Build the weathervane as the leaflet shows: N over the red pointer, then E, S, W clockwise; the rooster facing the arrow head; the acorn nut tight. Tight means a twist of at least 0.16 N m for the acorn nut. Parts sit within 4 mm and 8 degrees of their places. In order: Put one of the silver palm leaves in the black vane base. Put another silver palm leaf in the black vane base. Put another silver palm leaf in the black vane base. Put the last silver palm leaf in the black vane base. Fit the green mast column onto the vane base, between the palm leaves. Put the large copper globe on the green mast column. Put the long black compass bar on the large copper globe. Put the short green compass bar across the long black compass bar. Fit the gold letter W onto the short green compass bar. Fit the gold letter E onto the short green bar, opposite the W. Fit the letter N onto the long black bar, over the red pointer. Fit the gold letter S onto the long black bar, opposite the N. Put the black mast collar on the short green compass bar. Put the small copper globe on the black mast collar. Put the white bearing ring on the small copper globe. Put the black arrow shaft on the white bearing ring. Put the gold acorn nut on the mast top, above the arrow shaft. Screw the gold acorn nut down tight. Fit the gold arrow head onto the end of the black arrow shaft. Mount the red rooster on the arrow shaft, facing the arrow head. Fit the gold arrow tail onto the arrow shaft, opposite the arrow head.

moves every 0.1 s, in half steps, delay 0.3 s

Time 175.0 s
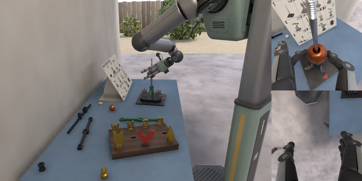C521 R621544649500600500401500516126t500425645i523574647m500574647r477574647e690459628 L525603590438560551569510571048t500534645i523413641m500468646r477415643e505536511

L501510498
L501508496
L501508496
L501508496
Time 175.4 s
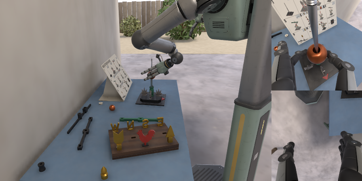C521 R621544649500600500401500516126t500425645i523574647m500574647r477574647e690459628 L525606590438560551569510571048t500534645i523413641m500468646r477415643e505534514

L499508497
L501508498
L501510496
L501510496
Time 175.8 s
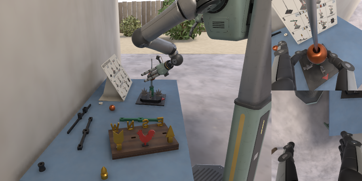C521 R621544649500600500401500516126t500425645i523574647m500574647r477574647e690459628 L525608590438560551569510571048t500534645i523413641m500468646r477415643e505532517

L501508498
L499508497
L501510496
L503510497
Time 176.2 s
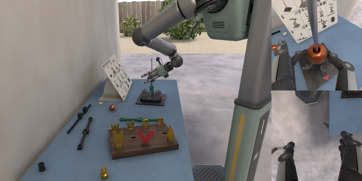C521 R621544649500600500401500516126t500425645i523574647m500574647r477574647e690459628 L525611590438560551569510571048t500534645i523413641m500468646r477415643e505531519

L503508497
L499506496
L501508498
L501510498
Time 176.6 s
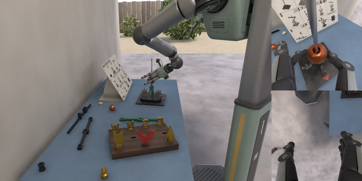C521 R621544649500600500401500516126t500425645i523574647m500574647r477574647e690459628 L525613590438560551569510571048t500534645i523413641m500468646r477415643e506530521

L501510496
L501508496
L501510498
L499508497
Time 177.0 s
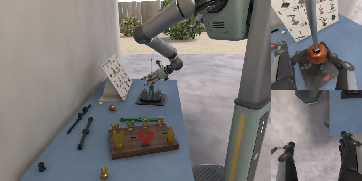C521 R621544649500600500401500516126t500425645i523574647m500574647r477574647e690459628 L525616590438560551569510571048t500534645i523413641m500468646r477415643e507529523

L499508497
L501508498
L501508498
L499508496
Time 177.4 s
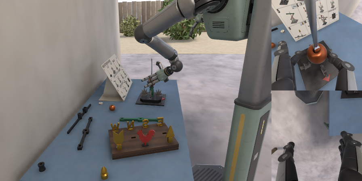C521 R621544649500600500401500516126t500425645i523574647m500574647r477574647e690459628 L525618590438560551569510571048t500534645i523413641m500468646r477415643e508528525

L499506496
L501504496
L501504496
L501506496
